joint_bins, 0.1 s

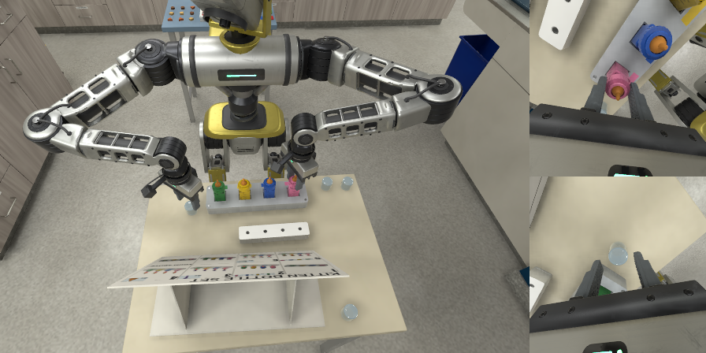R joints 72 54 -89 134 -107 88 118, 301 -170 901, 1 0 -100, -61 -80 0, 50. L joints 101 45 -113 140 -96 75 29, 268 143 933, 0 0 -100, -90 -43 0, 35. Torso joints 431. Base. Camera 747 8 1614, -59 6 -81, 7 100 2

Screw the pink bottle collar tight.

128 128 128 128 128 128 128 116 128 128 128 129 127 128 86 61 128 128 128 128
